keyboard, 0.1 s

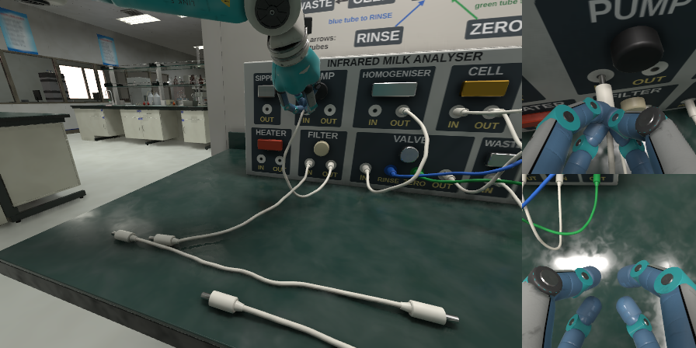R 469 -32 138, 18 82 54, 49 40 -77, 22, tips 0 -18 123, 18 0 123, 0 18 123, -18 0 123. L 91 10 470, 35 63 69, 83 -55 7, 0, tips 0 2 121, 6 0 123, 0 -10 122, -9 0 122. Base. Head 19 19. Camera 196, 0 33 95, 100 0 0

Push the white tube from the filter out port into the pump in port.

L> thumb 0 1 2 index 1 0 3 middle 0 -2 3 ring -1 0 2
